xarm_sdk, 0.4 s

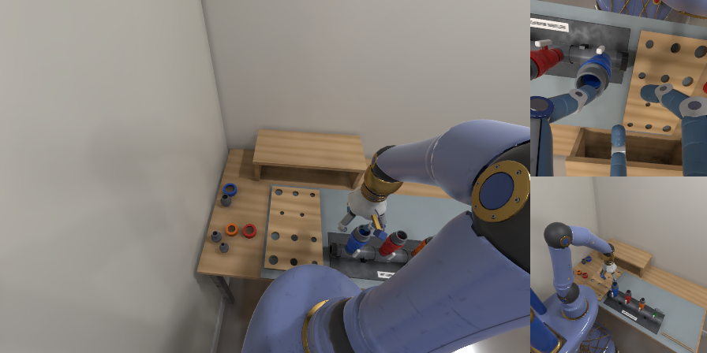R 341 -64 248, 1 0 -100, 38 92 0, 56, tips 0 -36 146, 32 18 147, -31 18 146. Base. Camera 15 159 842, 61 6 -79, 10 -100 0
arm.set_servo_cartesian([341.1, -63.8, 247.9, 180.0, 0.7, 157.5])
arm.set_gripper_position(336)
arm.move_thumb(0.0, -36.5, 146.5)
arm.move_index(31.6, 17.7, 146.7)
arm.move_middle(-30.9, 17.6, 146.3)
base.move(0.0, 0.0, 0.0)

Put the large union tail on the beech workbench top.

arm.set_servo_cartesian([333.2, -103.5, 232.7, 180.2, 0.9, 150.2])
arm.set_gripper_position(337)
arm.move_index(31.0, 17.2, 146.8)
arm.move_middle(-31.1, 17.8, 146.4)
base.move(0.1, 0.1, 0.0)
